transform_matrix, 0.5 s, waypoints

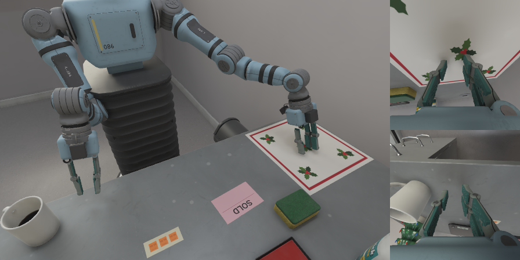R 448 -210 57, 33 -17 -93, 3 99 -16, 30. L 584 471 24, 42 11 -90, -1 99 12, 36. Camera 867 -75 504, -71 32 -63, 43 90 -3
right matrix: -0.943 0.031 0.330 0.448 -0.026 0.986 -0.165 -0.210 -0.331 -0.164 -0.929 0.057; gripper: 0.030
left matrix: -0.907 -0.009 0.421 0.584 0.042 0.993 0.112 0.471 -0.419 0.120 -0.900 0.024; gripper: 0.036

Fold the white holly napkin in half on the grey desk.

right matrix: -0.943 0.031 0.330 0.449 -0.026 0.986 -0.166 -0.210 -0.331 -0.165 -0.929 0.057
left matrix: -0.964 -0.003 0.266 0.518 0.018 0.997 0.075 0.430 -0.265 0.077 -0.961 0.020
